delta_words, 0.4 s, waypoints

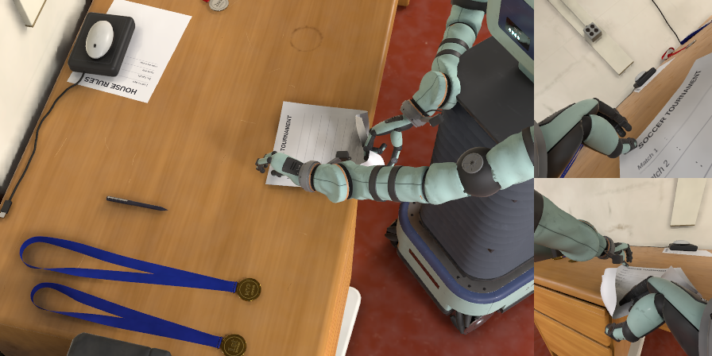R 155 1484 872, -19 69 -70, -98 -6 20, 20, tips 12 16 105, 13 62 105, 5 36 62. L -85 1482 861, -46 85 27, 79 53 -31, 12, tips 13 -27 104, 18 -51 105, 3 -52 105. Camera 2253, -5 87 49, 100 6 0

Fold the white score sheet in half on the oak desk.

R right 14 up 2 near 2 close 1t500500500i500500499m500500500 L down 1 tipaway 0 open 1t500501500i500500500m500500499
